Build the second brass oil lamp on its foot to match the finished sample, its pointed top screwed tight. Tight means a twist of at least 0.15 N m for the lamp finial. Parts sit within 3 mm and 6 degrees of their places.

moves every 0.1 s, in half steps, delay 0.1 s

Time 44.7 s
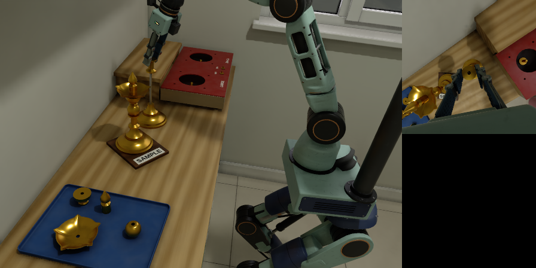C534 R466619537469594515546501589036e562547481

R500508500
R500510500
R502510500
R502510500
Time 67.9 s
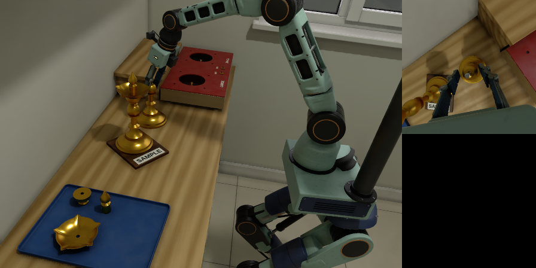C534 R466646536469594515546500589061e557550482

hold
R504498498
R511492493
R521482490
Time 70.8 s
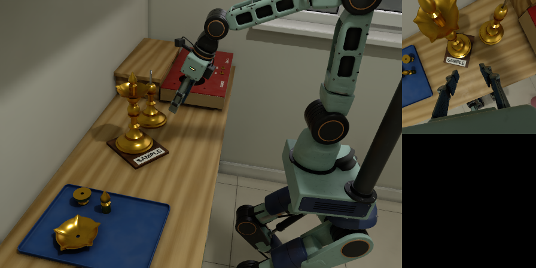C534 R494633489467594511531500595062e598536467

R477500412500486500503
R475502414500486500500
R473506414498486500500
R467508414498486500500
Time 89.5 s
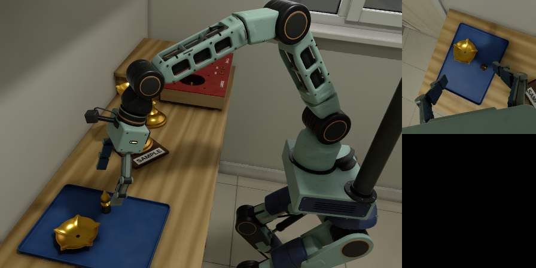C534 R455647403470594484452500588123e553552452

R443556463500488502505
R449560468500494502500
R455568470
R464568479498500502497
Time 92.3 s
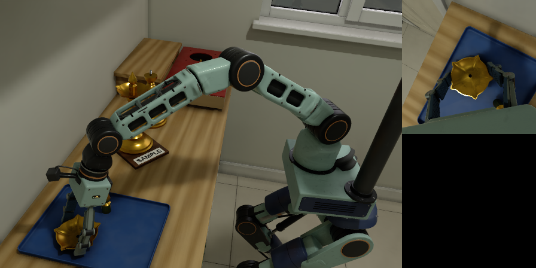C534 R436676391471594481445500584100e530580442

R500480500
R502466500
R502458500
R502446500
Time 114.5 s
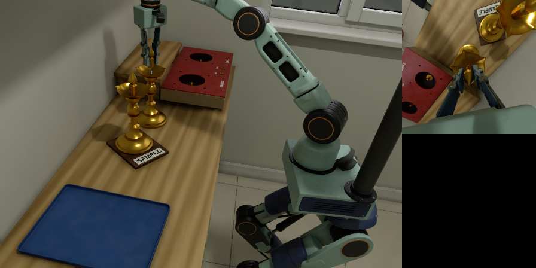C534 R465620537501600500429501430025e543569502

R502506500
R502508500
R500506500
R500504498
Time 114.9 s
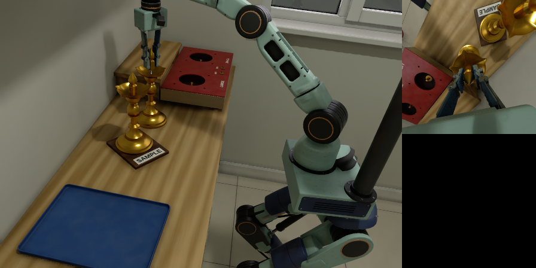C534 R465622537501600500429501430025e544568502

R500504500
R500502500
R500502500
R500504500
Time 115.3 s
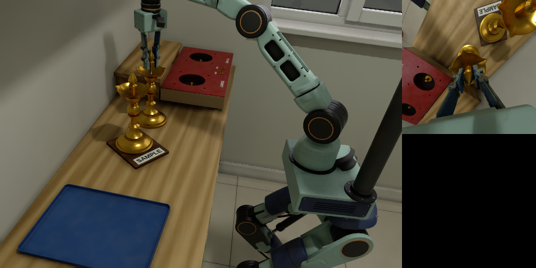C534 R465623537501600500429501430025e544568502

R500504500
hold
R500502500
R500502500
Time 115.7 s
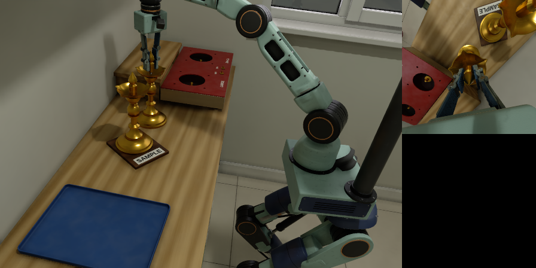C534 R465624537501600500429501430025e544568502

R500504498
R500504498
hold
R498500498
hold
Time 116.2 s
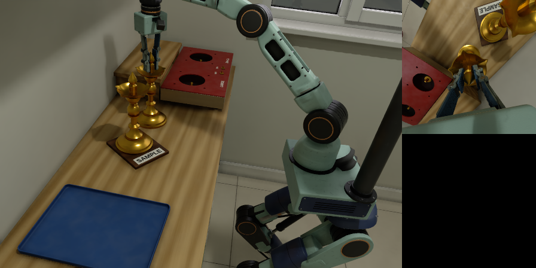C534 R465625537501600500429501430025e545567502

hold
R500500498
hold
hold
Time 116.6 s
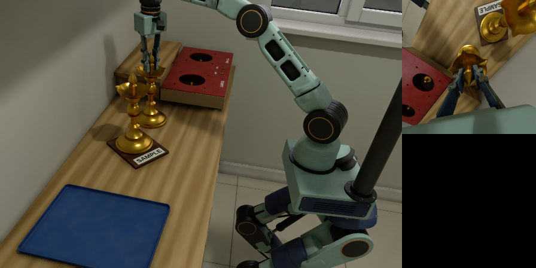C534 R465625537501600500429501430025e545567502

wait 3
R500500498
R500502500
hold
R500502500
R500502498
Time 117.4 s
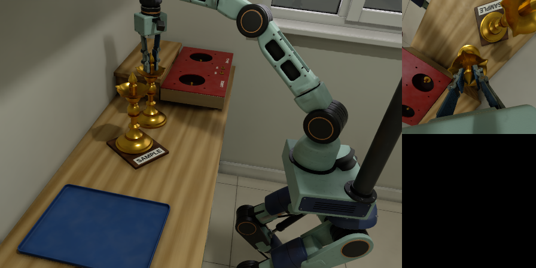C534 R465626537501600500429501430025e545567502

R500498500
R500498498
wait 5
R498500498
hold
R500502498500518500500
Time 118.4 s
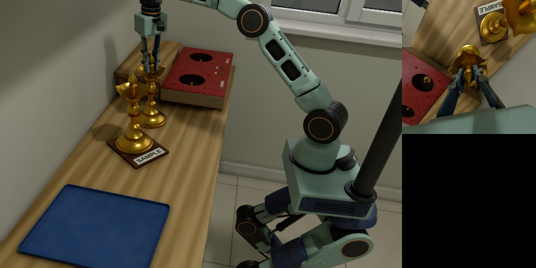C534 R465626537501600500429500430025e545567502

R500504498500542500500
R500504498500566500500
R500502498500582500500
R500502498500590500500
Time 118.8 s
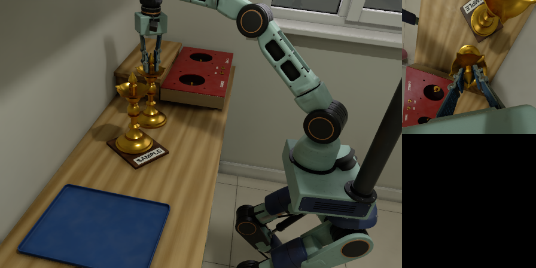C534 R465626538500600500412500453025e545567501

R500502500500592500500
R500502500500592500500
R500502498500594500500
R500502498500592500500
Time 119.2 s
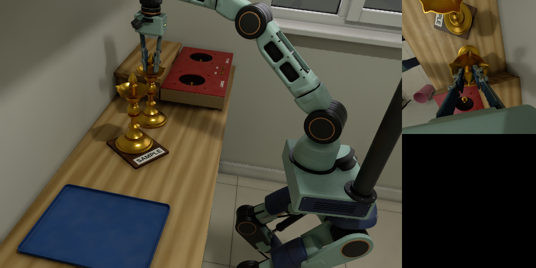C534 R466626538500600500402500520025e544567499

R500502498500592500500
R500502500500592500500
R500502500500592500500
R500502498500590500500
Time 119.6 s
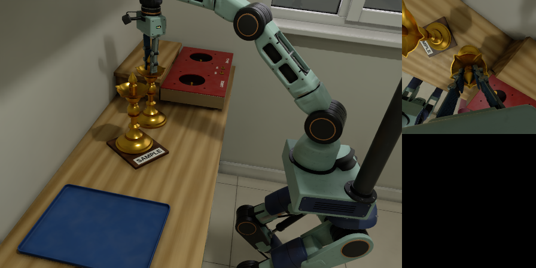C534 R466626538500600500446500584025e543567497

R500502498500590500500
R500500498500590500500
R500502498500590500500
R500502498500590500500
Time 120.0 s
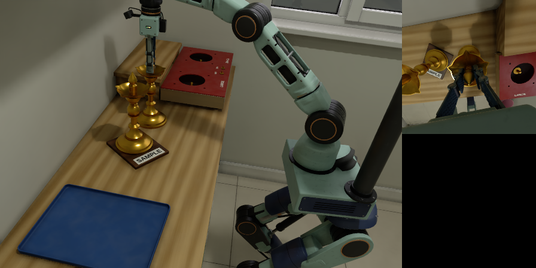C534 R466626537500600500504500600025e542567495

R500500498500592500500
R500500498500590500500
R500502498500590500500
R500502498500592500500
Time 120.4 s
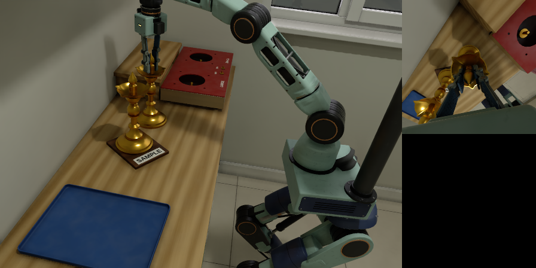C534 R466626537500600500573500568025e541567493

R500502498500590500500
R500500498500590500500
R500502498500590500500
R500502498500592500500
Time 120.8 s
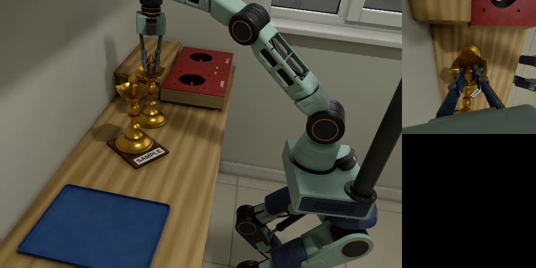C534 R466626537500600500599500514025e540567492

R500500498500592500500
R500500498500590500500
R500500498500590500500
R500502498500592500500
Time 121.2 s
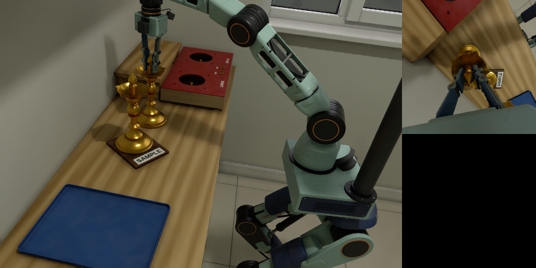C534 R465626537500600500580500440025e538568490

R500500498500590500500
R498502498500590500500
R498502498500590500500
R498500498500588500500
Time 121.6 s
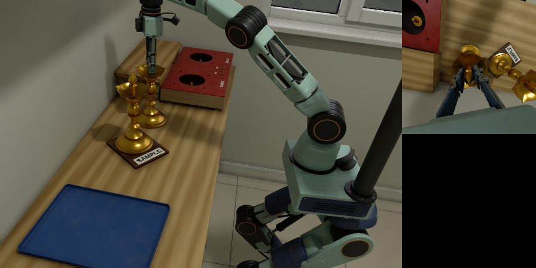C534 R465626537500600500523500403025e537569488

R498502498500576500500
R498502498500560500500
R498500498500532500500
R498500498500510500500
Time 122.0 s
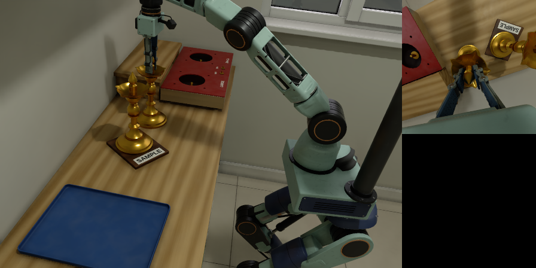C534 R465626537500600500472500404025e536570487

hold
hold
hold
R498502500
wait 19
R500500500500500500514
hold
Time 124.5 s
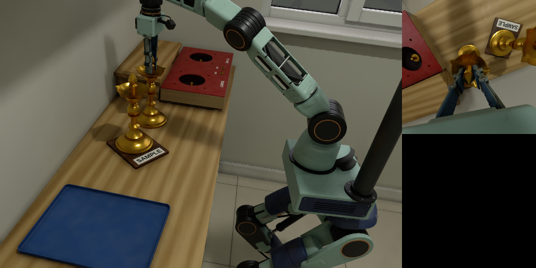C534 R465626537500600500470500405025e536570487

hold
hold
hold
hold
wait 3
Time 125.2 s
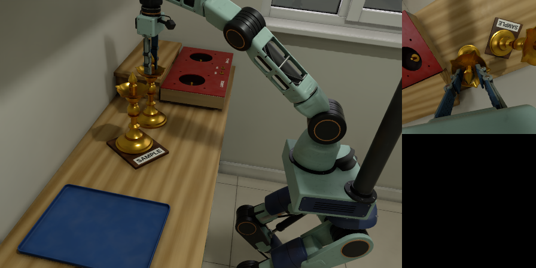C534 R465626537500600500470500405039e536570487

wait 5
R500500500500486500500
R500500500500462500500
R500500500500444500500
R500500500500440500500
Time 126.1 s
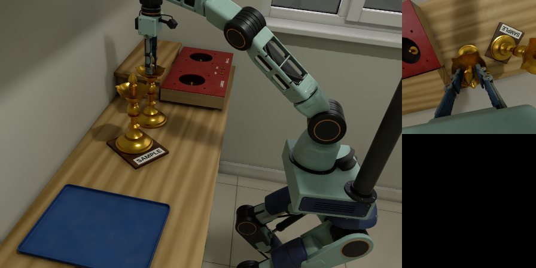C534 R465626537500600500489500401039e536569487

R500500500500440500500
R500500502500440500500
R500500500500440500500
R500500500500440500500
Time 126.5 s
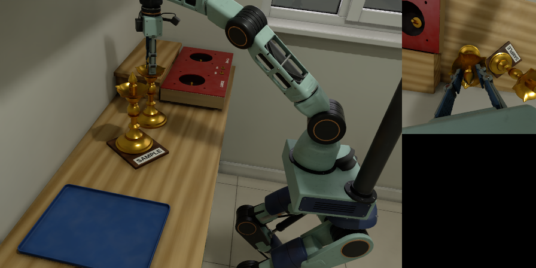C534 R465626537500600500535500406039e537569488

R500500500500440500500
R500500502500440500500
R500500500500440500500
R500500498500440500500
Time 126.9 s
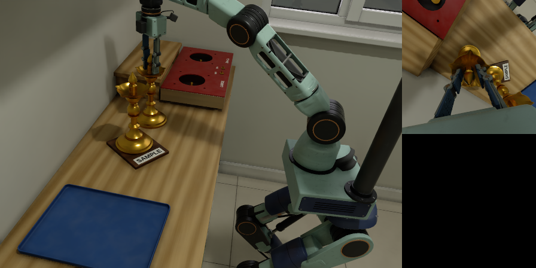C534 R465626537500600501569500428039e538568489

R500500498500440498500
R500500500500440498500
R500500502500440500500
R500500500500440500500
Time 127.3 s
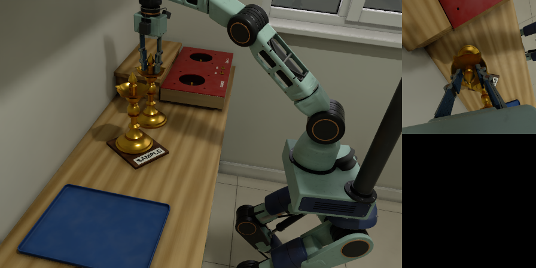C534 R465626537500600501596500472039e539568491

R500500498500440500500
R500500500498440500500
R502500502500440500500
R500502500500440500500
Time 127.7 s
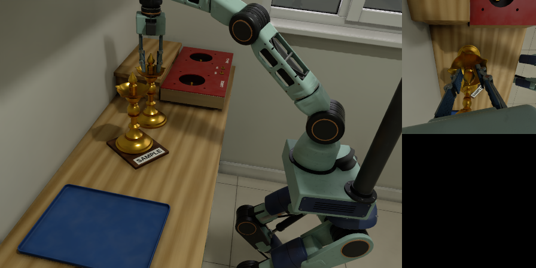C534 R466626537500600500598500518039e540567492

R498500498500440500500
R500500500500440500500
R500500500500440500500
R500500500500440500500
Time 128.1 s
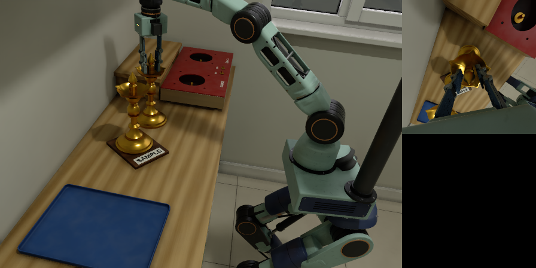C534 R466626537500600501580500560039e541567493

R500500500500440500500
R500500500500440500500
R500500500500440500500
R500500500500454498500
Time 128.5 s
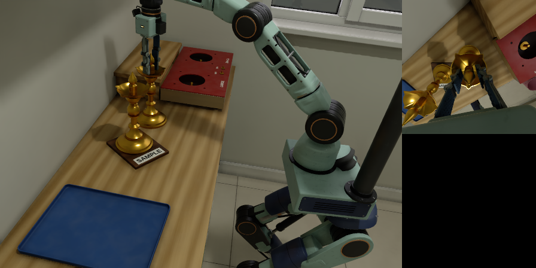C534 R466626537499600500550500587039e542566494

R502500500500478498500
hold
hold
hold
R498500500
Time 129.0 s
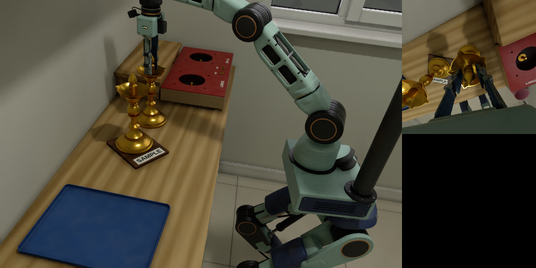C534 R466626537500600500530500596039e542567495

hold
R500500500
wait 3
R500500500500500500461
hold
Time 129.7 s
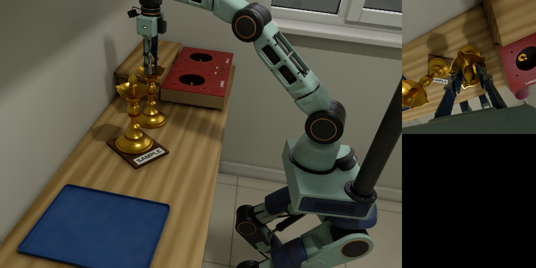C534 R466626537500600500530500595039e542567495

hold
hold
hold
hold
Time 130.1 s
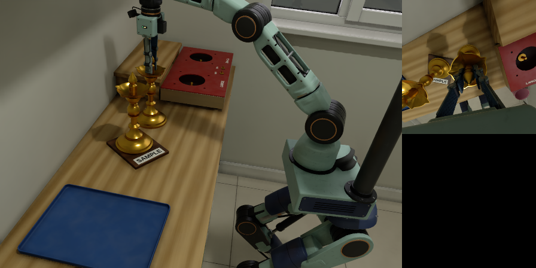C534 R466626537500600500530500595026e542567495

hold
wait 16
R500500500500508500500
R500500500500520500500
R500500500500528500500
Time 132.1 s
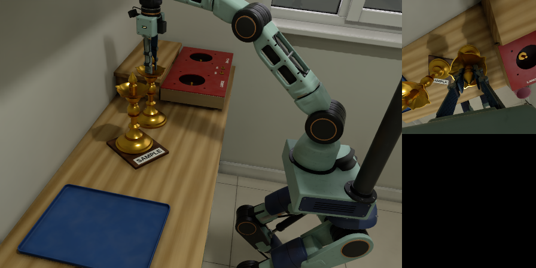C534 R466626537500600500534500594025e542567495

R500500500500530502500
R500500500500530502500
R500500500500530500500
R500500500500530500500
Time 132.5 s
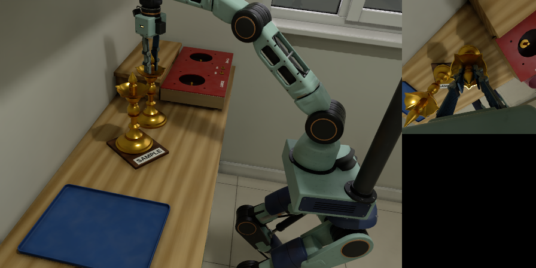C534 R466626537500600500555500584025e541567494

R498500500500530500500
R498500500500530500500
R500500500500530500500
R500500500500530500500
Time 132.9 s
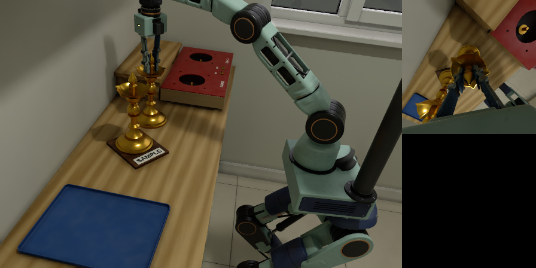C534 R466626537500600500572500569025e541567494

R500500500500530500500
R500500500502530500500
R500500500502530500500
R500500500500530500500
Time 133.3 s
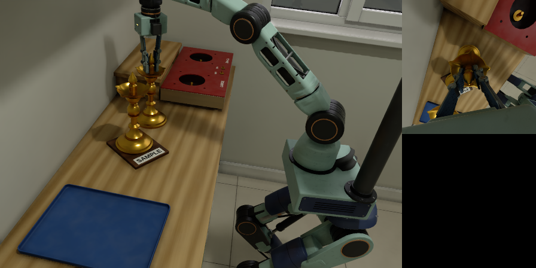C534 R466626537500600500585500553025e540567493

R500500500502530500500
R500500500502530500500
R500500500502530500500
R500500500502522500500
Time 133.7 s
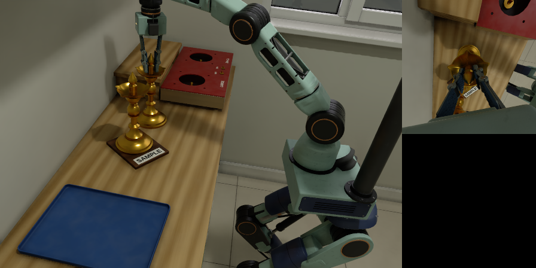C534 R466626537500600500596500529025e540567493

R500500500502510500500
hold
hold
R500500500502516500500
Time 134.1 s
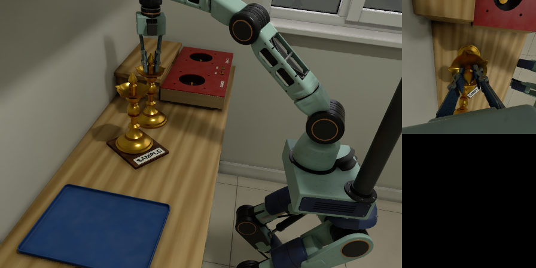C534 R466626537500600500598500522025e540567493

R500500500502542500500
R500500500502560500500
R500500500502566500500
R500500500502566500500
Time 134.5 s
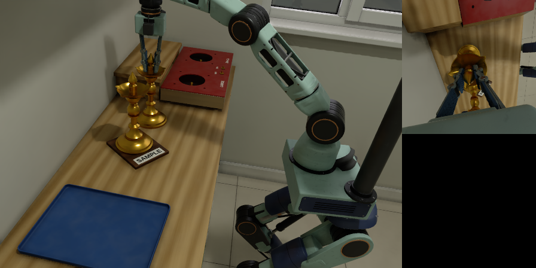C534 R466626537500600500599500488025e539568492

R500500500502568500500
R500500502502566500500
R500500500502568500500
R500500500502566500500
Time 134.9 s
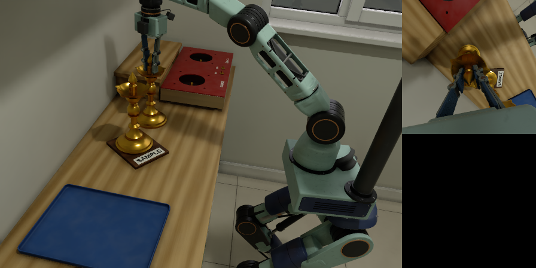C534 R465626537500600500580500440025e539568491

R500500500502566500500
R500500502502568500500
R500500502502566500500
R500500500502564500500
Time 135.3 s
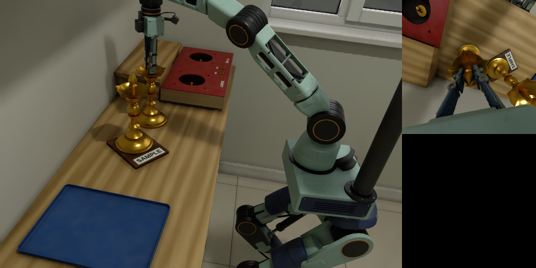C534 R465626537500600500541500409025e538568489

R500500500502568500500
R500500500502568498500
R500500500502552498500
R500500500500524500500
